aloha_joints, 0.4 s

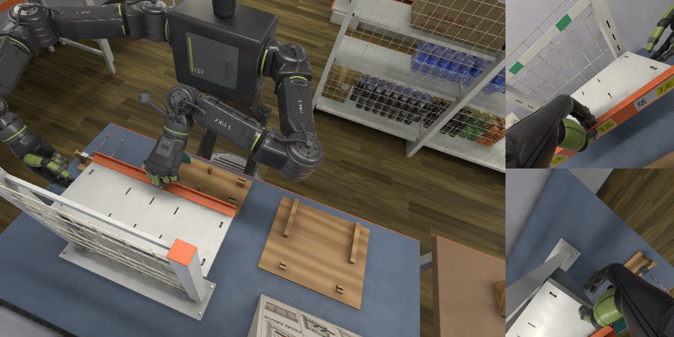R joints 95 52 -99 78 122 -71 109, 547 -208 990, 1 92 -39, 4 -39 -92, 30, tips 15 24 124, 23 69 126, 6 69 126, -10 40 66, -22 40 59. L joints 86 25 -80 120 49 -98 87, 455 25 1014, 8 -2 -100, -100 1 -8, 0, tips 15 -39 124, 23 -52 125, 5 -52 124, -10 -43 56, -22 -41 51. Torso joints 416. Base. Camera 734 313 1632, -55 -11 -83, -36 93 11
[1.497, 0.439, -1.399, 2.090, 0.850, -1.712, 1.524, 0.00, 0.015, -0.039, 0.124, 0.023, -0.052, 0.125, 0.005, -0.052, 0.124, -0.010, -0.043, 0.056, -0.022, -0.041, 0.051, 1.652, 0.902, -1.735, 1.363, 2.122, -1.238, 1.898, 0.31, 0.015, 0.024, 0.124, 0.023, 0.069, 0.126, 0.006, 0.069, 0.126, -0.010, 0.040, 0.066, -0.022, 0.040, 0.059, 0.416, 0.000, 0.000, 0.000]

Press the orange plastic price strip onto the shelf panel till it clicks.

[1.485, 0.443, -1.407, 2.091, 0.835, -1.702, 1.526, 0.00, 0.016, -0.059, 0.116, 0.021, -0.042, 0.120, 0.005, -0.043, 0.120, -0.010, -0.043, 0.056, -0.022, -0.041, 0.051, 1.652, 0.901, -1.735, 1.361, 2.122, -1.239, 1.898, 0.32, 0.015, 0.024, 0.124, 0.023, 0.069, 0.126, 0.006, 0.070, 0.126, -0.010, 0.040, 0.066, -0.021, 0.039, 0.059, 0.416, 0.000, 0.000, 0.000]
